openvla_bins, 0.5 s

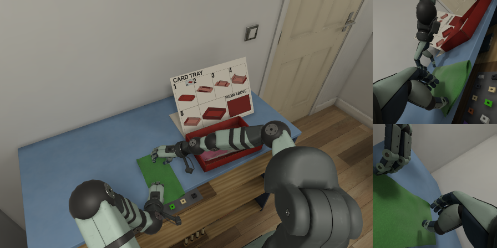R -113 159 1054, -36 53 77, -93 -30 -23, 31, tips 13 18 104, 18 61 105, 3 61 105, -10 62 102. L -100 278 966, -1 36 93, 2 93 -36, 35, tips 13 -15 105, 18 -63 105, 4 -62 106, -11 -63 103. Base. Camera 911, 0 -71 -71

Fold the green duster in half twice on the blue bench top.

172 164 100 117 154 174 112 128 126 128 128 130 128 128 130 128 128 129 128 121 148 124 141 129 128 121 128 130 128 128 127 128 128 126 128 128 127 128 128 128 128
